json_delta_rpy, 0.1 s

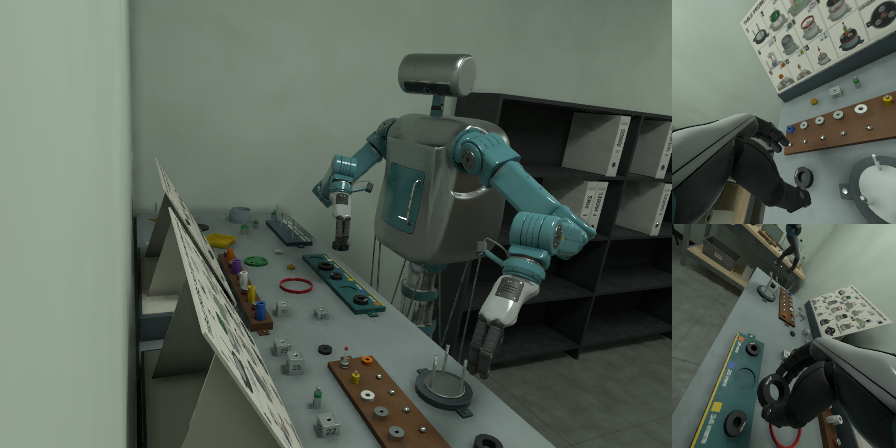R 354 85 135, 0 0 -100, 41 91 0, 41, tips 16 16 124, 24 72 125, 7 71 125. L 356 692 139, -1 -1 -100, -84 -54 1, 68, tips 15 -5 125, 24 -88 125, 7 -88 125. Base. Camera 869 1180 514, -40 -88 -26, -92 39 10

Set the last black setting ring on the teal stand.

{"right": {"position": {"x": -2.1, "y": 11.9, "z": -10.2}, "rotation": {"roll": -0.2, "pitch": 0.0, "yaw": 2.2}, "grip": 0.27}, "left": {"position": {"x": 0.7, "y": 12.9, "z": -7.8}, "rotation": {"roll": 0.1, "pitch": 0.1, "yaw": 2.7}, "grip": 0.70}}
